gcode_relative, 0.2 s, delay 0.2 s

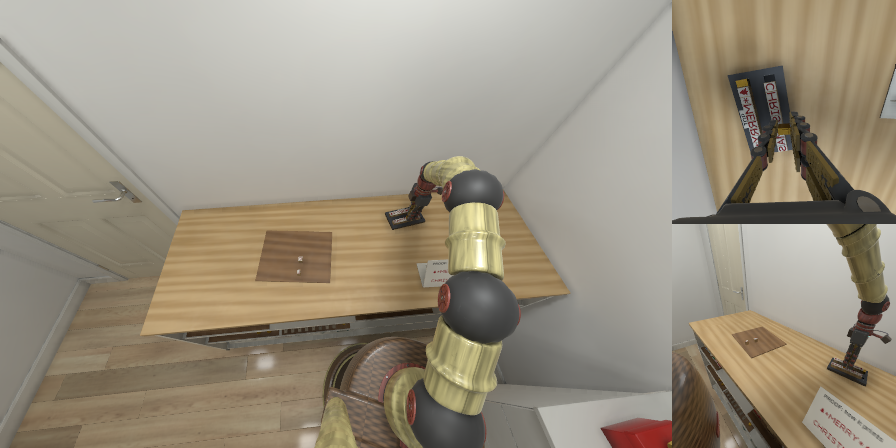R 760 31 934, -1 1 -100, -92 -39 1, 19. Base. Camera 50 211 1833, 53 14 -84, 26 -96 0

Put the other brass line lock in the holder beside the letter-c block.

G91 G1 X17.3 Y-20.7 Z-6.9 A0.1 B0.1 C2.4 S13.4
